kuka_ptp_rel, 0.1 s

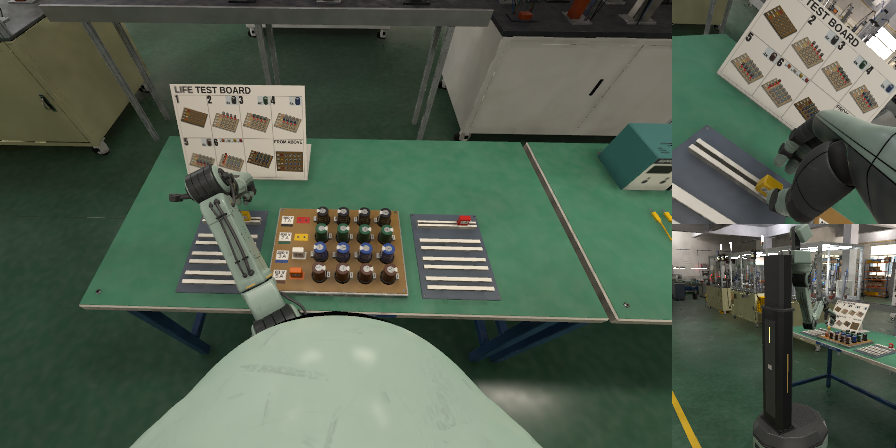R joints -31 25 97 -19 -90 27, 645 283 81, 0 0 -100, 100 -2 0, 31, tips 19 31 149, 31 81 150, 9 82 150, -13 48 79. Torso joints 600. Base. Head 0 55. Camera 102 0 769, 57 0 -82, 0 -100 0

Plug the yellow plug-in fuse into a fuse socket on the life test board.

PTP_REL {A1 -0.01, A2 -0.20, A3 -0.22, A4 -0.28, A5 0.25, A6 0.55}
GRIP(30.8)
